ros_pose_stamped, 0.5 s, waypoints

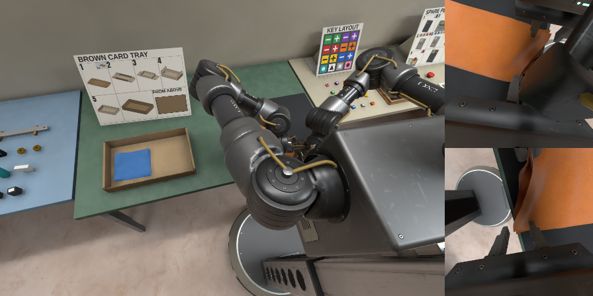R 291 -30 796, 2 3 -100, 100 7 2, 41. L 317 81 829, 14 -25 -96, -99 -7 -13, 3. Base. Camera -16 389 1606, 47 -12 -88, -18 -98 4
right_pose: {position: {x: 0.2914, y: -0.0303, z: 0.7964}, orientation: {x: -0.682, y: -0.731, z: -0.019, w: 0.004}}
right_gripper: {position: 0.0414}
left_pose: {position: {x: 0.3167, y: 0.0809, z: 0.8286}, orientation: {x: 0.718, y: -0.681, z: 0.138, w: 0.042}}
left_gripper: {position: 0.0026}
base: {forward: 0.0000, left: 0.0000, turn_left: 0.000}

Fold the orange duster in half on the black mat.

right_pose: {position: {x: 0.2907, y: -0.0302, z: 0.7925}, orientation: {x: -0.682, y: -0.731, z: -0.017, w: 0.008}}
right_gripper: {position: 0.0413}
left_pose: {position: {x: 0.3260, y: 0.0826, z: 0.8461}, orientation: {x: 0.723, y: -0.678, z: 0.107, w: 0.077}}
left_gripper: {position: 0.0051}
base: {forward: 0.0001, left: 0.0000, turn_left: 0.000}
